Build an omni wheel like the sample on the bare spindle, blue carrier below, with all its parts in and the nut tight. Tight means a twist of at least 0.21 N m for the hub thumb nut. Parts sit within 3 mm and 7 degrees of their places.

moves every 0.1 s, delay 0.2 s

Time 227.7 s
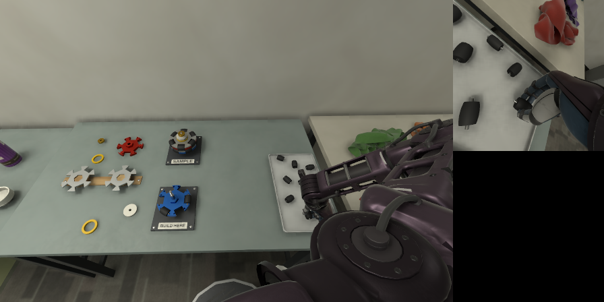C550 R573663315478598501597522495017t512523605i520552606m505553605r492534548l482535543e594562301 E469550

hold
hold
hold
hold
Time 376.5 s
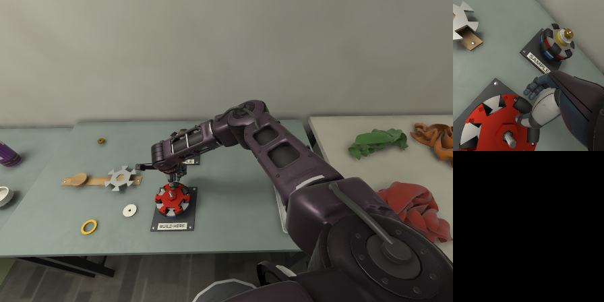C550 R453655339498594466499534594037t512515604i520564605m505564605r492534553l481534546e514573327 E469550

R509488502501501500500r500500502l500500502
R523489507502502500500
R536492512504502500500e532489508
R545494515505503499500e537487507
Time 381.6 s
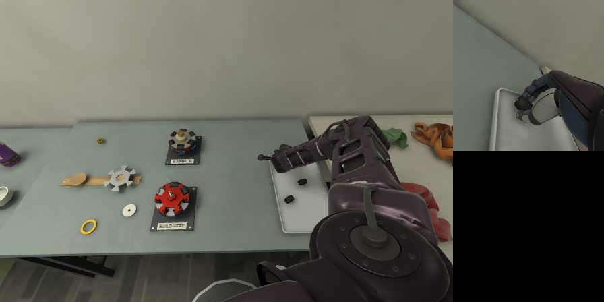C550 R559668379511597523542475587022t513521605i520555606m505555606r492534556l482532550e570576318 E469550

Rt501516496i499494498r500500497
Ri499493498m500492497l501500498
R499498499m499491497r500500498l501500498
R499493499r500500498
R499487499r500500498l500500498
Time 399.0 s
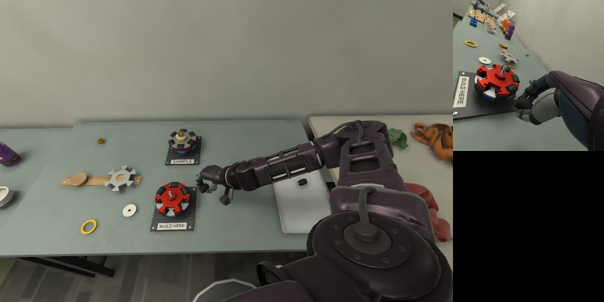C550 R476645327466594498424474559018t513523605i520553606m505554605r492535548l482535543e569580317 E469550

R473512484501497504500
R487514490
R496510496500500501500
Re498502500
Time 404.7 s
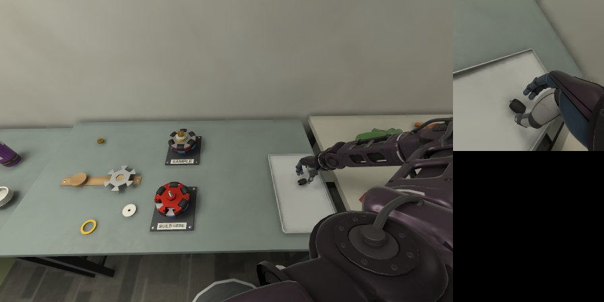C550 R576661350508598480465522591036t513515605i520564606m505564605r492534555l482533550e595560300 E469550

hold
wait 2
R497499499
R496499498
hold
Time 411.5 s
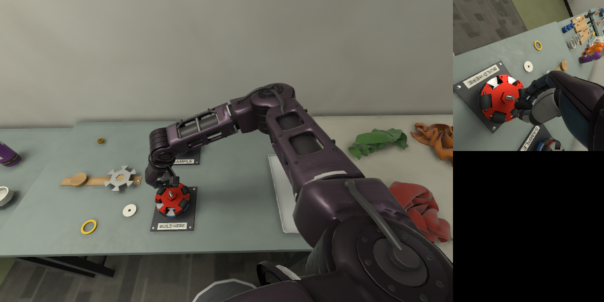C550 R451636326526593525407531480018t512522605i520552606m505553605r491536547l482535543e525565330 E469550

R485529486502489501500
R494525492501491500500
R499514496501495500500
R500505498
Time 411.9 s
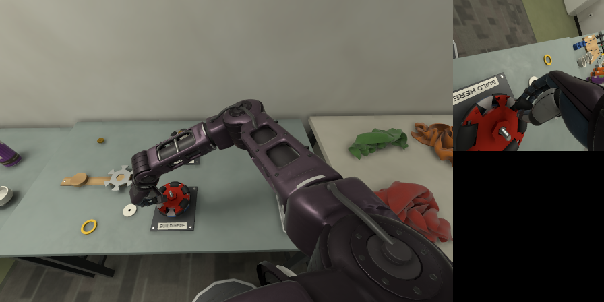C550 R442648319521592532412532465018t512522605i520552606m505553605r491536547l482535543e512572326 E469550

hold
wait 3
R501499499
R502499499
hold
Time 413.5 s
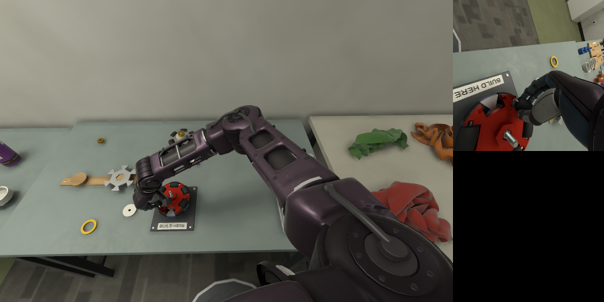C550 R442652319519592534414532460018t512522605i520552606m505553605r491536547l482535543e511575325 E469550

R501502498495500496500
R500502500493500495500
R498503501490500494500
R498504501489500494500
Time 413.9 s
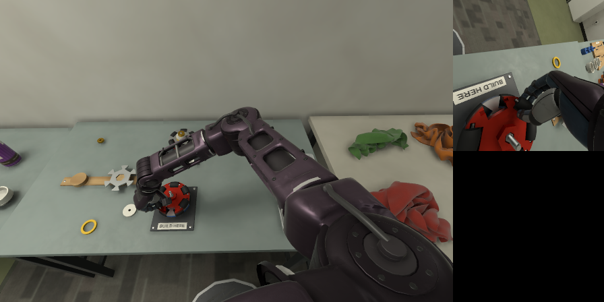C550 R442653318522593530415533458018t512522605i520552606m505553605r491536547l482535543e510576325 E469550

R497504501493500496500
R498503501
hold
Rt502517495m500496499r500501500
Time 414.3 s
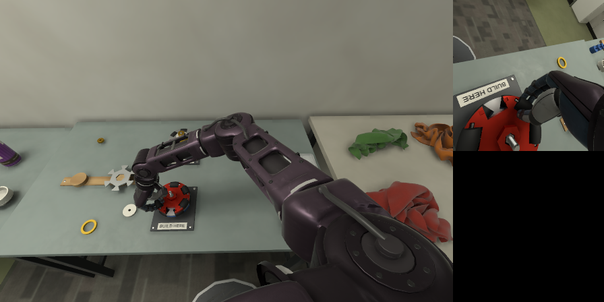C550 R442655319529594517418534454019t513522605i520552606m505553605r491536547l482535543e507578323 E469550

hold
hold
Rt501509498i499495499m500498499
R500501499t499500500i500499500m500500499r500499500
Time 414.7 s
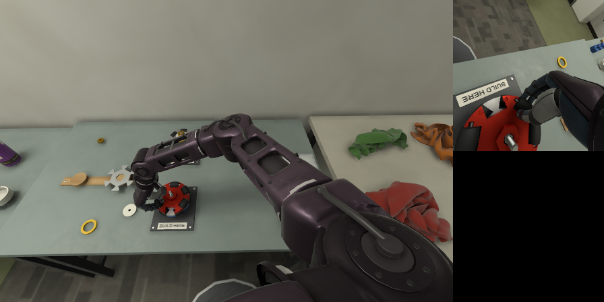C550 R442655319530594517418534454019t513522605i520552606m505553605r491536547l482535543e506578323 E469550

Rt500498500i500502500m500502500
Rt500496500i500504500m500504500
Rt500491499i500512499m500510500r500500501l500500501
Rm500508500r500500503l500498504
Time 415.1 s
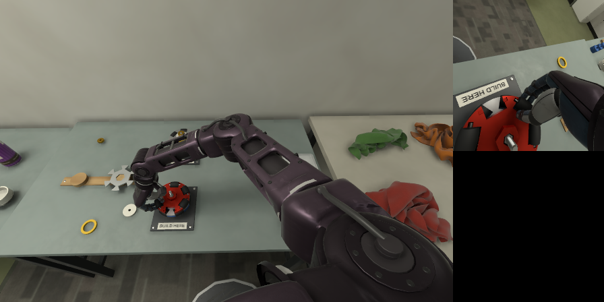C550 R442655319530594517418534454022t513520605i520554606m505555605r492536547l482535543e506578323 E469550

Rt500492499i500507499r500499503l500499503
Rt499500500r500499506l501498505
R501492498t500503500i499499500r500499504e501492503
R503479498r500499504e506484507
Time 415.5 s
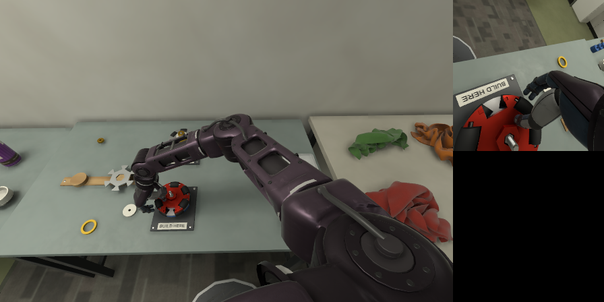C550 R442655319530594517418534454039t513512604i520564605m505563605r492535550l481534546e507578323 E469550

R510468494500498501500r500500502l500500501e515478512
R522465486499497502500l500500501
R533468480498496502500r500500501
R541473477498494502500
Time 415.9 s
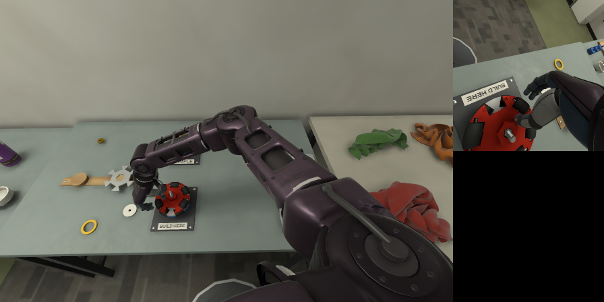C550 R444648318529594518418534453036t513515604i520564605m505563605r492534554l482533549e510573325 E469550

R547481477497492503500
R550487478496491504500
R553492479496490504500e553494500
R554496480496488504500e554494496
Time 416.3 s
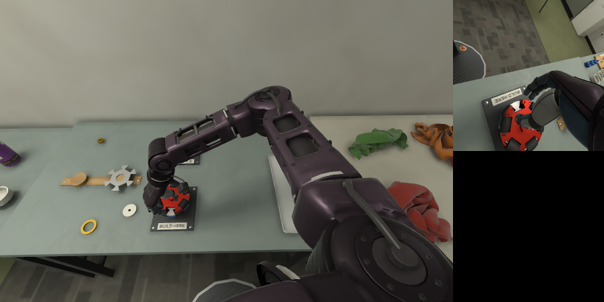C550 R463636309522596517422528444036t513515604i519563605m505563605r492534555l482533550e533565331 E469550

R554498480495487505500
R556501481494487505500
R557504484493487504500
R558506487493486504500
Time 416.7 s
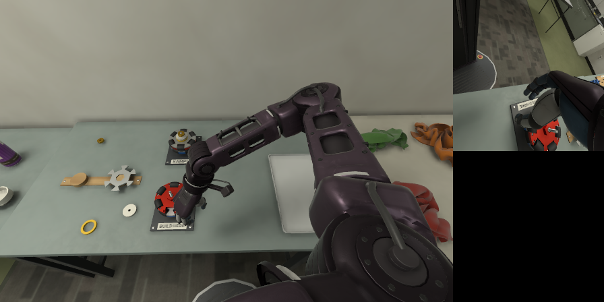C550 R482634302513598515430520432036t513515604i519563605m505563605r492534555l482533550e550564329 E469550

R556507491493485504500
R556508493492484504500
R555509496492485504500
R554510497492485503500
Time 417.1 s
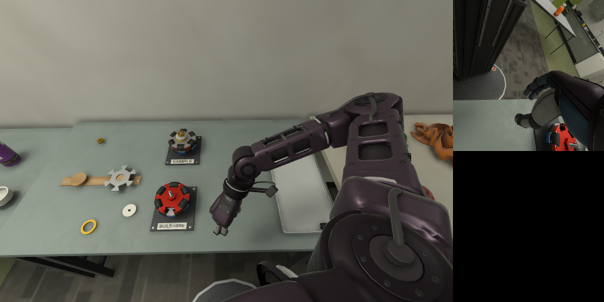C550 R506637297504600507444508418036t513515604i519563605m505563605r492534555l482533550e574563319 E469550

R555512499492485503500
R554512500492486502500
R555512502492486502500
R555512504493487501500
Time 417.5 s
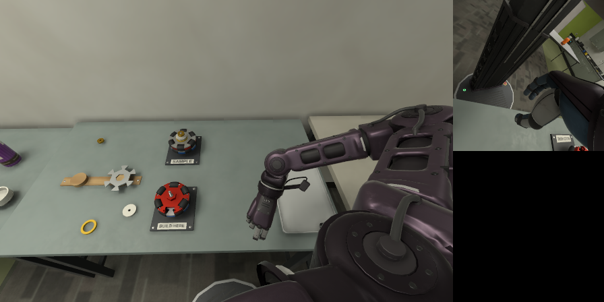C550 R529641295497600496463495407036t513515604i519563605m505563605r492534555l482533550e588561308 E469550

R556513506493488500500
R556514508494488500500
R555515510494489500500
R553515511495491500500
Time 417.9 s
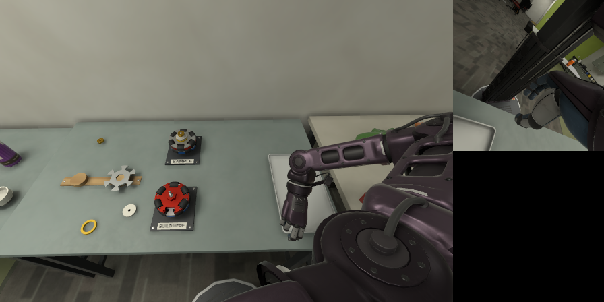C550 R552646297496599485481484403036t513515604i519563605m505563605r492534555l482533550e594560302 E469550

R550516513496492499500
R546518514497493499500e490509511
R535520513498495499500e485511515
R522521511
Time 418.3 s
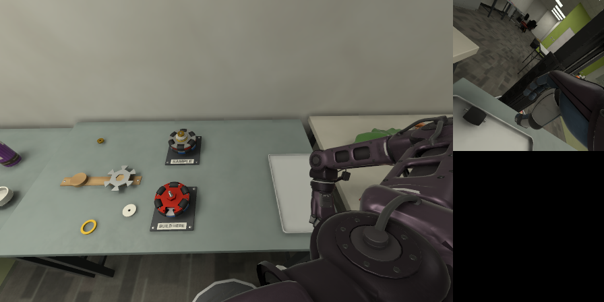C550 R575652301497597476494476403036t513515604i519563605m505563605r492534555l482533550e593562302 E469550

R511516506500498499500
R504507502
hold
hold
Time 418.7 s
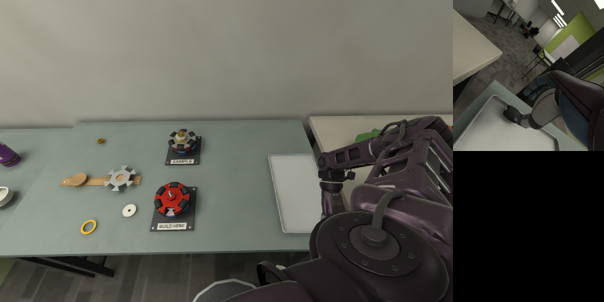C550 R585660305499596474499474404036t513515604i519563605m505563605r492534555l482533550e587567307 E469550

hold
hold
hold
R499500500
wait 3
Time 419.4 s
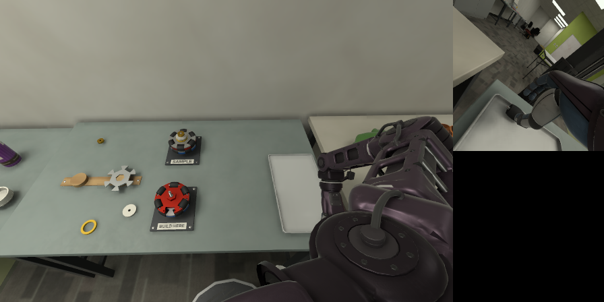C550 R586661306499597474499474403036t513515604i519563605m505563605r492534555l482533550e587567308 E469550

R498508500
R497516501
R497516501e492517503
R498510500500501500500e498514498
R499506498e500509497
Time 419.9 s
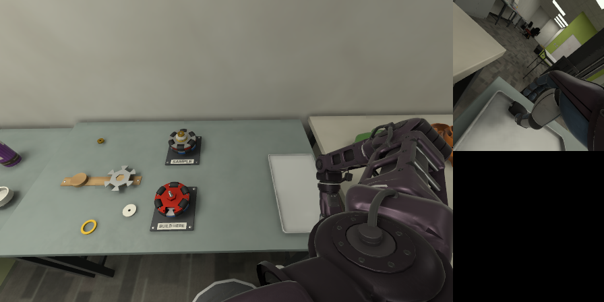C550 R585665306499597474499474403036t513515604i519563605m505563605r492534555l482533550e585570309 E469550

R500504498e500506498
Re500504499
hold
Rt500500501
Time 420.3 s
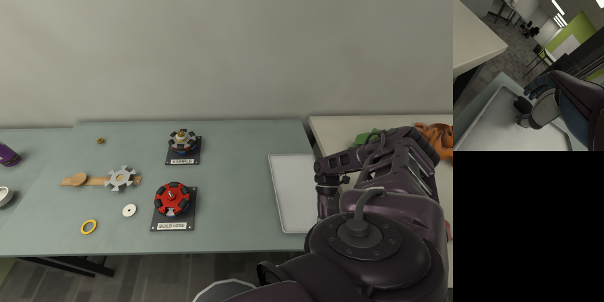C550 R585668306499597474498474403036t513515604i519563605m505563605r492534555l482533550e584574308 E469550

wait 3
Rt500502500i500498500m500498500
Rt500505500i500496500m500495500
Ri500496500
Rt500505500i500496500m501496500
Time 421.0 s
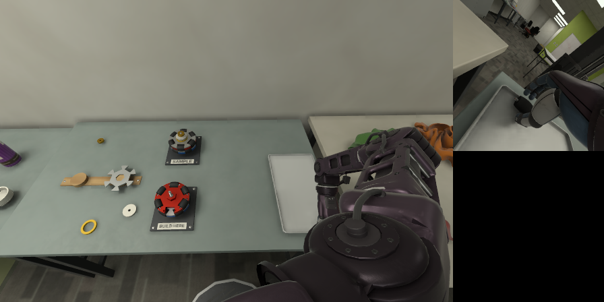C550 R585668306499597474498474403035t513516605i519563605m505563605r492534555l482533550e585574308 E469550

Rt500505500i500496500m501496500
Rt500505500i500496500m500496500
Rt500505500i500496500m500495500
Rt500499500i500496500m499500500
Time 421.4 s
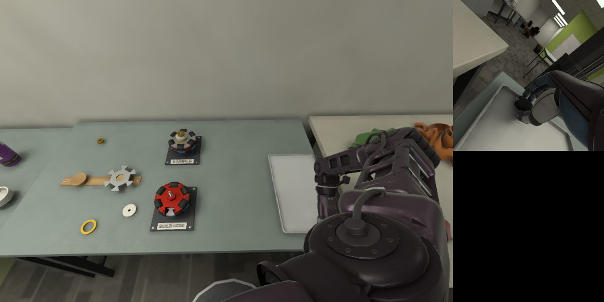C550 R585668306499597474498474403024t513521605i519558605m506558605r492534555l482533550e584574308 E469550

Rt500504499i500499500m500498500
Rt501510497i500497499m500496498r500500498l500500499
Rt501517495i499495498m500493497l501500498
Ri499493498r500500497
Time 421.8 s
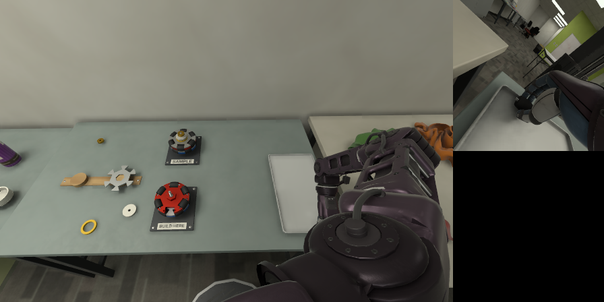C550 R585668306499597474498474403021t513522605i520556606m505556605r492534555l482533550e584574308 E469550

Rm500492498l501500498
Rr500500498l500500498
Ri499493498r500500498l500500498
Rm499493497r500500498l500500498
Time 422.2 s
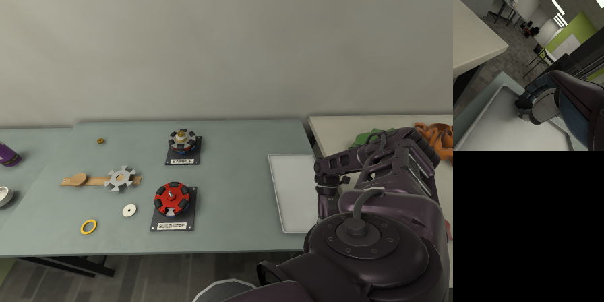C550 R585668306499597474498474403019t513524604i520556605m505555605r492534553l483533548e584574308 E469550

R499495500
R499489500r500500498l500501498
R499486499
R499486499
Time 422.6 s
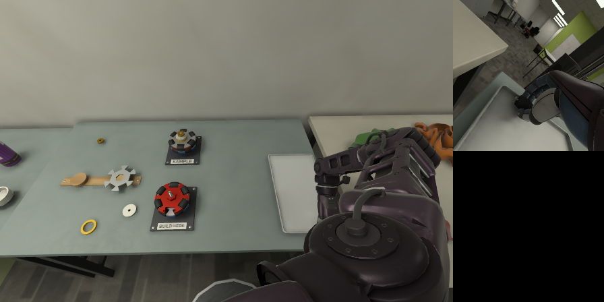C550 R585667306499597474498474403019t513524604i519555605m505555605r492534550l482533545e585573307 E469550

R499490500r500501498l500501499
hold
hold
R489494495
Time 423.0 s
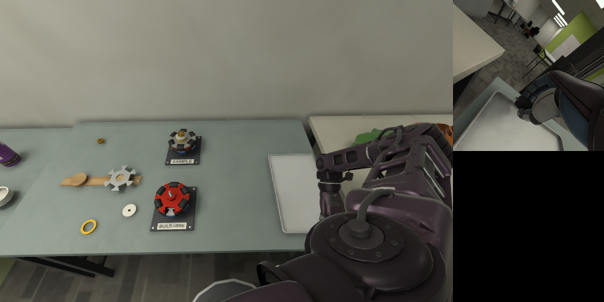C550 R585662306499597474499474403019t513524604i519555605m505555605r492534549l482534544e588570306 E469550

R477489489501500500500r499501499l500501499
R464487486503500500500
R453487484504500501500
R449488485504500502500
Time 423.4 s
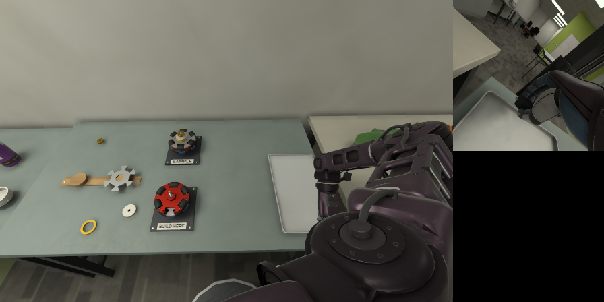C550 R581660304499597475499475403019t513524604i519555605m505555605r492535547l482535543e589567305 E469550

R447489486505500502500
R445490487506501503500
R444490489507501503500
R443490492508500503500
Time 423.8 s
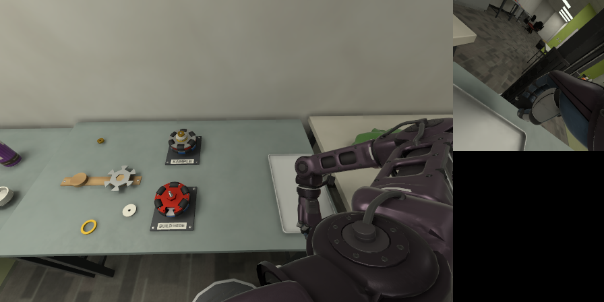C550 R558655297497598483500483401019t513524604i519555605m505555605r491535547l482536543e590565305 E469550

R441490495509500503500e482507517
R442492497509501503500
R442493499509501504500
R442492500509500504500
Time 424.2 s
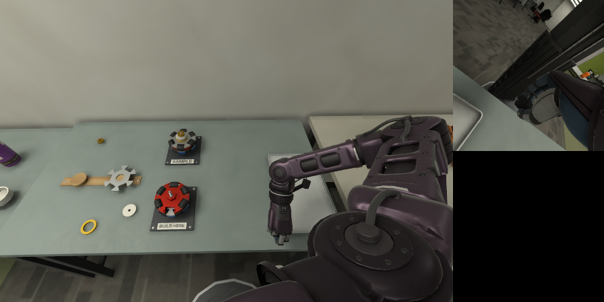C550 R537651295494600493500493400019t513524604i519555605m505555605r491535547l482536543e585567310 E469550

R444491501509500504500
R445493504509500504500
R445494507510500503500
R446495509509500503500e456505518
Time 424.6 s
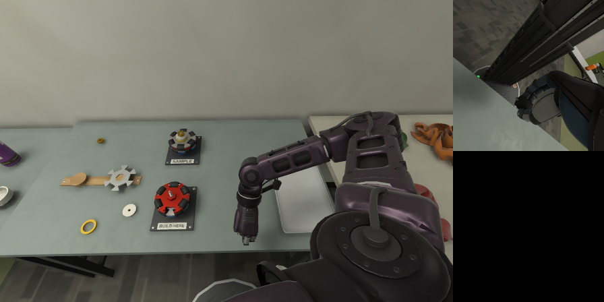C550 R513648295489599507499507400019t513524604i519555605m505555605r491535547l482536543e572572318 E469550

R446495511509501504500
R446497513508501503500
R445498514508500503500
R445499516507500503500
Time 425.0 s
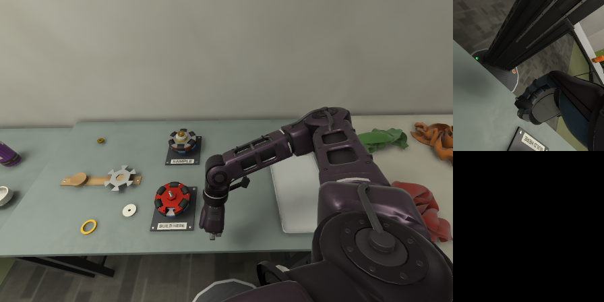C550 R490646299485597520498520402019t513524604i519555605m505555605r491535547l482536543e554575326 E469550

R447500518506500502500
R453504520505500502500
R461507519504500502500
R473511514503500502500
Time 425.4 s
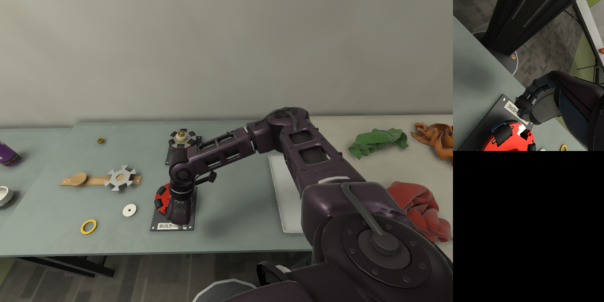C550 R464645308481594530497530405018t513524604i519555605m505555605r491535547l482536543e529578328 E469550

R485513508
R495509503
R499503500501500500500
hold
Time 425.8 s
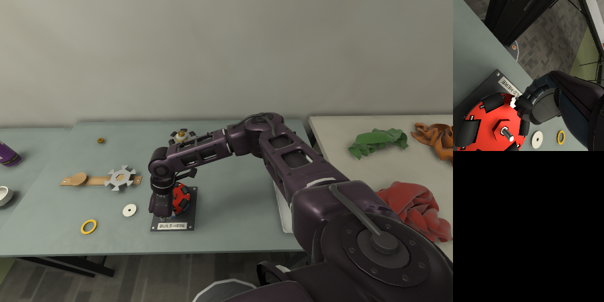C550 R454649313480592533497533406018t513524604i519555605m505555605r491535547l482536543e523580326 E469550

hold
hold
hold
hold
hold
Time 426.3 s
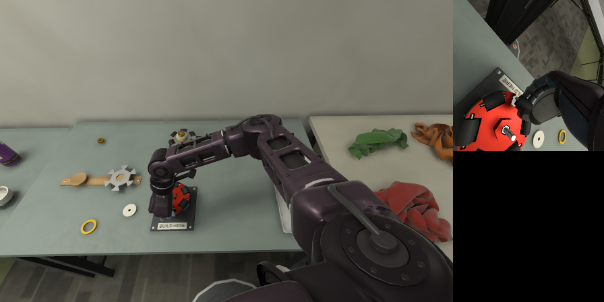C550 R454650313480592533497533406018t513524604i519555605m505555605r491535547l482536543e522581326 E469550

R500500498
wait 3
R500502499500499500500
R500504498t500514496r500501500
R500504498
R500503498
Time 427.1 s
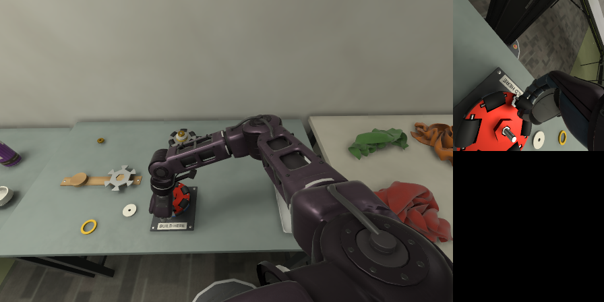C550 R454651313480592533497533406019t513524604i519555605m505555605r491535547l482536543e522581326 E469550

R501502498501500498500
R502502498501500496500
R500502499500500493500
R498502499500500491500e482496498
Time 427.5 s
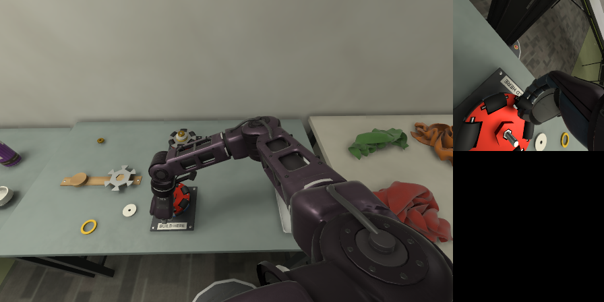C550 R454653313481592534498534406019t512524604i519555605m505555605r491536547l482536543e522582325 E469550

R497503499501500489500
R497504498501500488500
R496504498500500491500
R497503499
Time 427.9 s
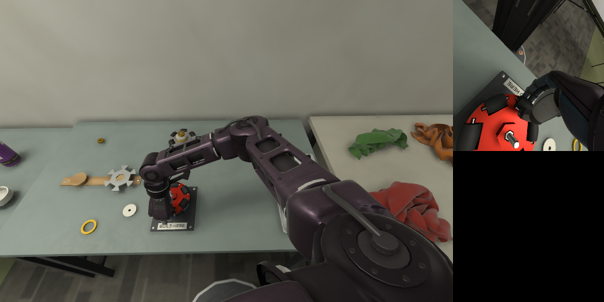C550 R454654313496594534504534406019t512524604i519555605m505555605r491536547l482536543e513581324 E469550

hold
hold
R499501499t501511497i500495499m500495498
Rt500504499i500498499m500498499
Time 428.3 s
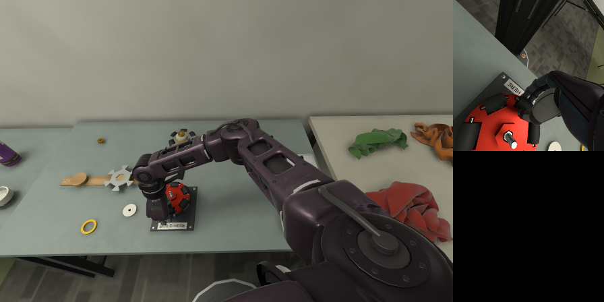C550 R454655313499594534505534406019t512524604i519555605m505555605r491536547l482536543e510581323 E469550

R500500499t500499500i500501500m500501500
R500500499t500497500i500503500m500503500
Rt500495500i500505500m500505500
Rt500491500i500509500m500508500r500499504l500499503
